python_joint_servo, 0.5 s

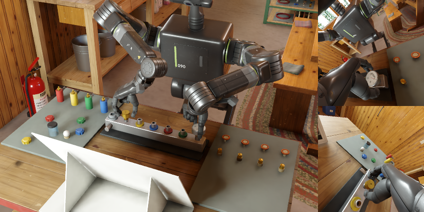R joints 137 9 -124 89 109 -100 146, 509 -114 86, 0 0 -100, 13 -99 0, 38, tips 15 20 125, 24 74 126, 6 74 125, -10 41 65, -21 40 58. L joints 121 24 -112 62 145 -108 -119, 510 165 97, 0 0 -100, 92 39 0, 58, tips 15 -10 124, 24 -84 126, 6 -83 125, -10 -41 66, -21 -40 58. Torso joints 179. Base. Camera 1540 442 896, -77 -32 -56, -38 92 0
right.servo_j([2.394, 0.154, -2.162, 1.555, 1.903, -1.739, 2.540])
right.gripper.move(0.038)
right.move_thumb(0.015, 0.020, 0.125)
right.move_index(0.024, 0.074, 0.126)
right.move_middle(0.006, 0.074, 0.125)
right.move_ring(-0.010, 0.041, 0.065)
right.move_little(-0.021, 0.040, 0.058)
left.servo_j([2.117, 0.426, -1.958, 1.078, 2.529, -1.891, -2.079])
left.gripper.move(0.058)
left.move_thumb(0.015, -0.010, 0.124)
left.move_index(0.024, -0.084, 0.126)
left.move_middle(0.006, -0.083, 0.125)
left.move_ring(-0.010, -0.041, 0.066)
left.move_little(-0.021, -0.040, 0.058)
torso.move(0.179)
base.move(0.000, 0.000, 0.000)

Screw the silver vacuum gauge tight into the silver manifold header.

right.servo_j([2.462, 0.364, -2.128, 1.897, 1.550, -1.423, 2.034])
right.gripper.move(0.039)
right.move_thumb(0.015, 0.021, 0.124)
right.move_ring(-0.010, 0.040, 0.066)
right.move_little(-0.021, 0.040, 0.059)
left.servo_j([2.139, 0.696, -1.895, 1.374, 2.511, -1.423, -1.372])
left.gripper.move(0.059)
left.move_index(0.024, -0.083, 0.126)
left.move_middle(0.006, -0.084, 0.125)
left.move_ring(-0.010, -0.040, 0.065)
left.move_little(-0.021, -0.040, 0.059)
torso.move(0.180)
